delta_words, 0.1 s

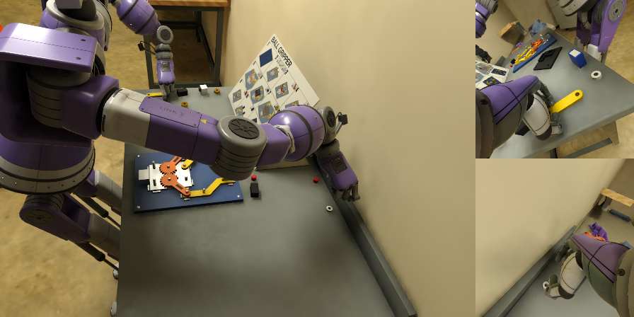R 346 647 553, 21 97 12, 46 0 -89, 17, tips 17 25 106, 17 69 107, 6 44 74, -10 40 66. L -222 738 1073, 0 100 1, -28 -1 96, 7, tips 18 -31 106, 19 -62 108, 6 -44 64, -10 -42 57. Base. Camera 1575, 7 70 71, 100 -10 0

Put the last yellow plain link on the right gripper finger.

R right 0 open 1t500500500i500500501m500500500r500500500 L close 7t501492496i501510495m500500499
